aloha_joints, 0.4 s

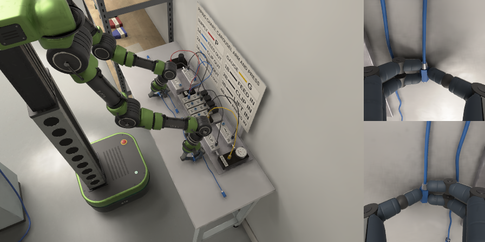R joints 23 13 63 -21 -107 -17, 432 -431 802, 6 -18 -98, 100 -3 7, 6, tips 0 -11 128, 12 12 130, -12 11 130. L joints -30 19 54 11 -108 35, 433 25 802, 6 19 -98, -100 -1 -7, 7, tips 0 13 129, 12 -12 130, -12 -11 131. Torso joints 766. Base. Camera 114 -953 2105, 23 49 -84, 90 -43 0
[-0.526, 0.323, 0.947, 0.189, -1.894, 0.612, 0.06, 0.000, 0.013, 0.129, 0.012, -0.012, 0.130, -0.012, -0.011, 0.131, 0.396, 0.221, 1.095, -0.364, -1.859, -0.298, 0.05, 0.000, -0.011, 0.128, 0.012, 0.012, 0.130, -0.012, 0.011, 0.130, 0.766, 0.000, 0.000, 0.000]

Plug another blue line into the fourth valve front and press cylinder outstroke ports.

[-0.574, 0.196, 1.246, 0.149, -1.927, 0.687, 0.00, 0.000, 0.008, 0.127, 0.012, -0.008, 0.129, -0.012, -0.007, 0.129, 0.415, 0.093, 1.379, -0.323, -1.877, -0.336, 0.00, 0.000, -0.003, 0.124, 0.012, 0.007, 0.127, -0.012, 0.004, 0.126, 0.766, 0.000, 0.000, 0.000]
